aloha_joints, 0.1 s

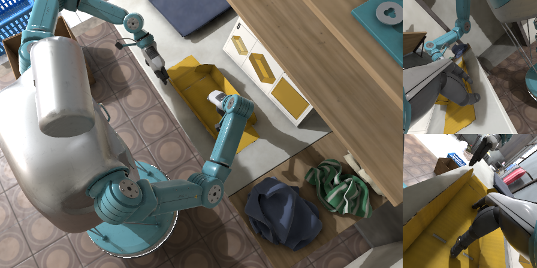R joints 49 13 -40 79 64 -81 -54, 499 -39 810, 1 0 -100, -1 100 0, 78, tips 15 -18 120, 15 108 123, 6 44 74. L joints 73 65 -92 111 123 -38 -72, 390 171 846, 1 -26 -97, -4 96 -26, 19, tips 15 -23 124, 15 -70 125, 6 -44 74. Torso joints 280. Base. Camera 173 -546 2155, 16 32 -93, 83 -55 -5
[1.270, 1.133, -1.611, 1.929, 2.143, -0.657, -1.255, 0.19, 0.015, -0.023, 0.124, 0.015, -0.070, 0.125, 0.006, -0.044, 0.074, 0.847, 0.231, -0.697, 1.373, 1.115, -1.411, -0.939, 0.82, 0.015, -0.018, 0.120, 0.015, 0.108, 0.123, 0.006, 0.044, 0.074, 0.280, 0.000, 0.000, 0.000]

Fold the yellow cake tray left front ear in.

[1.224, 1.091, -1.595, 1.853, 2.164, -0.662, -1.320, 0.19, 0.015, -0.024, 0.124, 0.015, -0.070, 0.125, 0.006, -0.044, 0.074, 0.851, 0.225, -0.717, 1.347, 1.082, -1.411, -0.928, 0.66, 0.015, -0.016, 0.120, 0.014, 0.103, 0.124, 0.006, 0.043, 0.075, 0.279, 0.000, 0.000, 0.000]
